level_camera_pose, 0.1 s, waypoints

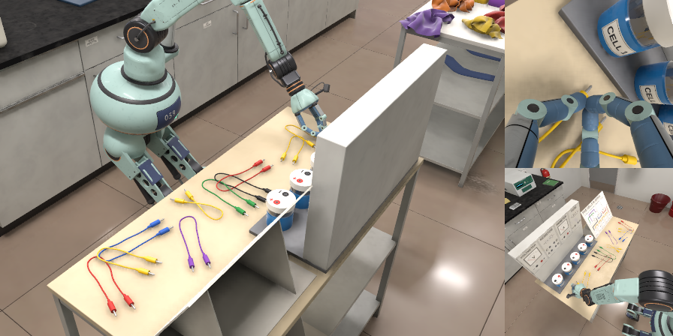R 246 949 1430, 52 71 -48, -37 -32 -87, 1, tips 0 -11 145, 5 2 143, -8 6 145. Base. Camera 984, 1 61 79, 100 -2 0
R562737607552571452463468413001t500500500i500500500m500500500 B500500500

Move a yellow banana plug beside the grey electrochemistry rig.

R562738607552571452463468413001t500503501i502502504m501497501
